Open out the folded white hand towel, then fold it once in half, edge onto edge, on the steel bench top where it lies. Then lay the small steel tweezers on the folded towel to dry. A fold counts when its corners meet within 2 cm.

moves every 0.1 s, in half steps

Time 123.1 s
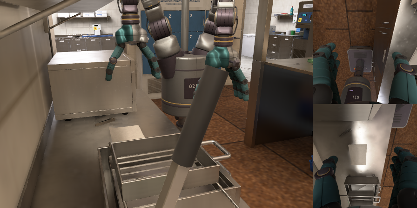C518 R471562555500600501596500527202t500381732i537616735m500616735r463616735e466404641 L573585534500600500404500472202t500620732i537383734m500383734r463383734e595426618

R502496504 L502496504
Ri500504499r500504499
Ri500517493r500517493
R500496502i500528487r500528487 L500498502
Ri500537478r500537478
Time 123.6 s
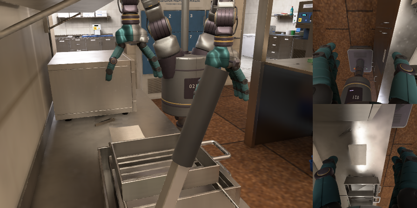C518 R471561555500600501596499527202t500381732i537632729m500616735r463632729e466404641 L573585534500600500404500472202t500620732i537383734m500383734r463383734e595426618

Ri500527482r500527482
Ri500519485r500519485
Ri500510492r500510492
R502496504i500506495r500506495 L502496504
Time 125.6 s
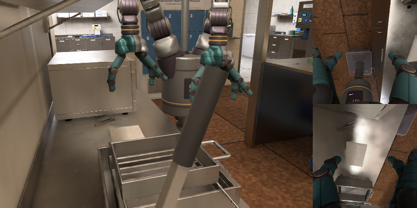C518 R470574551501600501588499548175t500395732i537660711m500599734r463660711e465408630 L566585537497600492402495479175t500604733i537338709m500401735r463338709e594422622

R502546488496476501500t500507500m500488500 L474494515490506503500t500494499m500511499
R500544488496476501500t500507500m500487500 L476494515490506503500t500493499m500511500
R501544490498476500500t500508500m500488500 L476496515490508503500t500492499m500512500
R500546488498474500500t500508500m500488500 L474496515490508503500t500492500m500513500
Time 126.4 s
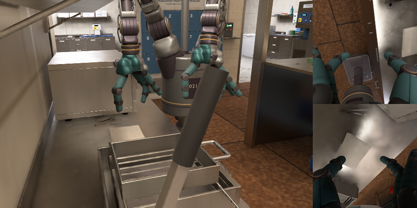C518 R470595545500600501564499577128t500413732i537660711m500569734r463660711e462419612 L554584541491597479401488491128t500587732i537338709m500430734r463338709e592416629

R501532496496488502500t500510499m500488500 L476496515490508503500t500490500m500512500
R500528498498490500500t500510500m500488500 L476494515492506503500t500489500m500512500
R502524498498492500500t500511500m500488500 L474494515492506503500t500489500m500512500
R502524498498494500500t500511500m500488500 L474496515490508503500t500490500m500512500
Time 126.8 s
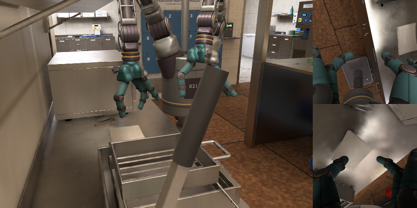C518 R470602543500600500557500582102t500424732i537660711m500555734r463660711e461423607 L549584544488595473401486497102t500575732i537338709m500445734r463338709e589414632

R500526500498492500500t500510500m500488500 L476496515490508503500t500490500m500512500
R500526500496492501500t500512500m500488500 L476496515491508505500t500488500m500512500
R500526500496492501500t500512500m500488500 L474496515491508505500t500488500m500512500
R502526500498492502500t500512500m500489500 L474496515490508503500t500488500m500505500
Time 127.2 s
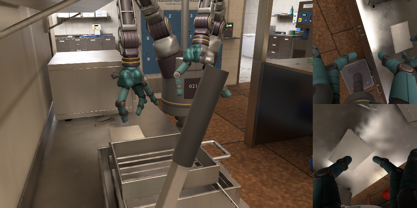C518 R470608543500600499552501585075t500437732i537660711m500540734r463660711e461427603 L543584546483593467401483504075t500563732i537338709m500459735r463338709e588413635

R502526500498492502500t500512500m500495500 L476496515492508503500t500488500m500505500
R502524500498492500500t500512500m500496500 L478496515492506503500t500488500m500504500
R500514502t500512500 L487496510t500488500
R500500502t500512500 Lt500488500m500502500
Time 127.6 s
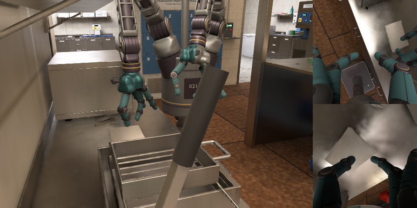C518 R470614542500600499548501588055t500451732i537660711m500533734r463660711e461430599 L538583548480591463402482510056t500549732i537338709m500465734r463338709e584412637

Rt500512500 L502496504t500493500
Rt500501500m500497500 Lt500496499i500499499m500507498r500499499
Rt500505498i500501499m500489497r500501499 Lt500498500i500498498m500500501r500498498
Rt500504500i500505496m500501500r500505496 L500498502m500501500
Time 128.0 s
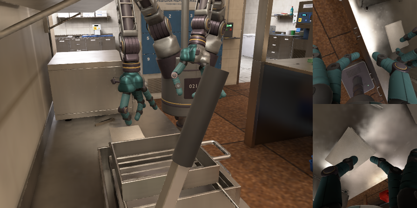C518 R470614542499600498548502588043t500459732i537659711m500529734r463659711e461430599 L538583548480591463402482509045t500542732i537339710m500469734r463339710e585412637

R501496504t500504500 Lt500493498i500501500m500506498r500500499
R501494506t500503501m500506502 L501496504t500496500i500497497m500498500r500497497
Rt500501500i500502498m500498500r500502498 Li500494494r500494494
R502494504t500505499i500496503m500489497r500496503 Li500494494r500494494
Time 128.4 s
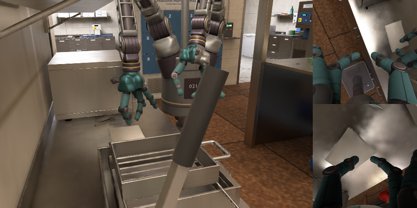C518 R470613542499600498548502588041t500463732i537664707m500532735r463664707e461430600 L538583548480591463402482509042t500538731i537342712m500468734r463342712e584412637

Rt500501500i500500499m500499500r500500499 Li500494494r500494494
Ri500501499m500504501r500501499 Li500494494r500494494
R500502502 Li500493494r500493494
R502514504
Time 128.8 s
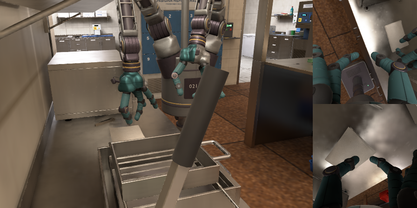C518 R470614542499600498548502588038t500465731i537664707m500531734r463664707e461430599 L538583548480591463402482509044t500538732i537342712m500466734r463341712e585412637

R502524504 Li500494494r500494494
R502528504 Li500497497r500498498
R502526502 Li500498498r500498498
R502526504 Li500495495r500495495
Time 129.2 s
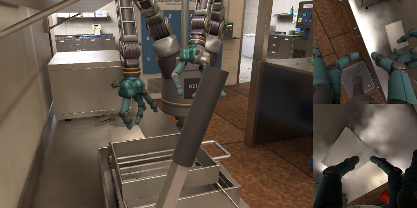C518 R470620543500600499548501588039t500464731i537664707m500532735r463664707e461434595 L538583548480591463402482509044t500538732i537340710m500466734r463339710e584412637

R502520504 Li500495495r500495496
hold
Rm500502501 Li500495495r500498498
hold
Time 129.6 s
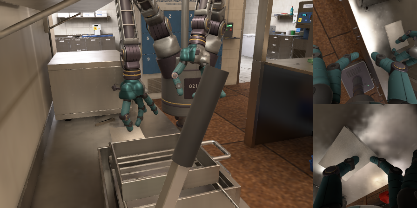C518 R470622543500600499548501588038t500464732i537664707m500531734r463664707e462435593 L538583548480591463402482509044t500538732i537340710m500466734r463335706e584412637

Rm500503501
R500500502m500503502
R500496502t500500501m500503502
R501492504m500503502
R501494504m500503501
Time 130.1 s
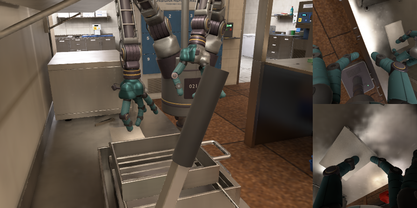C518 R470622543500600499548501588041t500464732i537664707m500533735r463664707e461435594 L538583548480591463402482509044t500538732i537340710m500466734r463336706e584412637

Rm500503501
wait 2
Rt500506500m500495500
Rm500494500
Rt500506499m500494499
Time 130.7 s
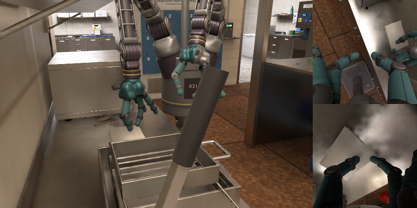C518 R470622543499600498548502588034t500468732i537664707m500530735r463664707e462435594 L538583548480591463402482509044t500538732i537340710m500466734r463336706e585412637

Rt500506499m500494499
Rt500506500m500494500
Rt500505500
Rt500505500m500495500
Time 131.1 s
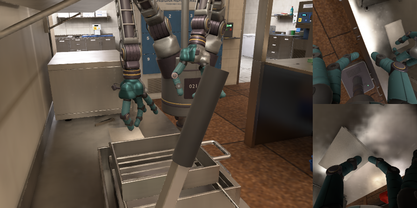C518 R470622543499600498548502588021t500474732i537664707m500524735r463664707e462435594 L538583548480591463402482509044t500538732i537340710m500466734r463336706e585412637

Rt500505500m500495500
Rt500505500m500495500
Rt500505500m500495500
Rt500505500m500495500
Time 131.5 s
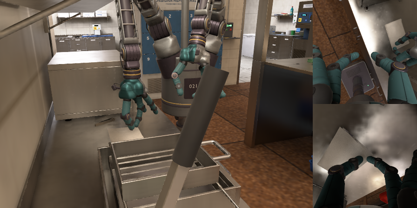C518 R470622543499600498548502588010t500480732i537664707m500518735r463664707e462435594 L538583548480591463402482509044t500538732i537340710m500466734r463336706e585412637

Rt500505500m500495500
Rt500505500m500495500
Rt500505500m500495500
Rt500505500m500495500
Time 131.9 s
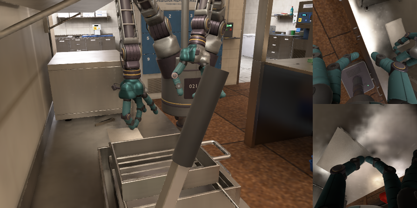C518 R470622543499600498548502588000t500486732i537664707m500512735r463664707e462435594 L538583548480591463402482509044t500538732i537340710m500466734r463336706e585412637

Rt500505500m500495500
Rt500505500m500494500
Rt500503499m500495498
Rt500511495i500494505m500483492r500494505
R502490502t500518492i500490508m500473487r500490508
R502476500t500521490i500490508m500469484r500490508
